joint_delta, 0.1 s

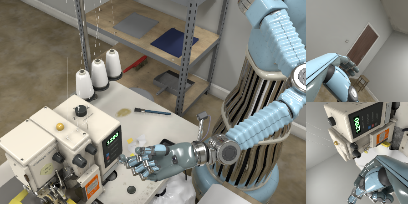R joints 81 0 120 81 -38 24 126, 485 -627 1086, 30 -63 72, -15 -77 -62, 11, tips 17 64 127, 16 113 127, 6 69 82, -9 63 72, -21 61 63. L joints 32 16 5 133 25 -74 80, 556 88 1231, 36 -90 -24, -93 -34 -11, 108, tips 16 -23 126, 25 -155 127, 7 -155 127, -11 -156 122, -28 -156 103. Torso joints 430. Camera 940 -666 1721, -70 13 -71, 15 99 3

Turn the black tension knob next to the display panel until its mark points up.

R570563599449547556423499t499501500i500500500m500499500r500500499l501500500 L504501501500501496501500 T498
